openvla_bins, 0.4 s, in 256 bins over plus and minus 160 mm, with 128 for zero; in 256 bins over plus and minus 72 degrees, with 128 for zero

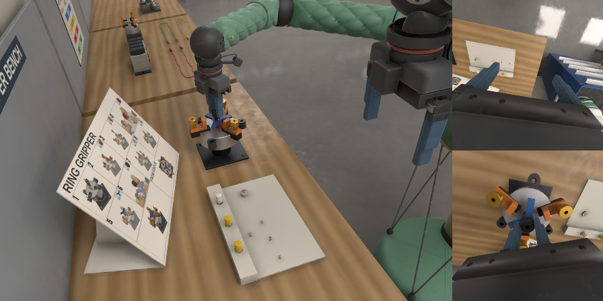R -30 -118 1034, 10 79 61, 63 42 -65, 27. L 246 -27 507, 10 79 61, 24 57 -79, 110. Camera 686, -10 -79 -61

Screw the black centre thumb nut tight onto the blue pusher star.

128 128 128 134 178 166 0 128 128 128 128 128 128 255
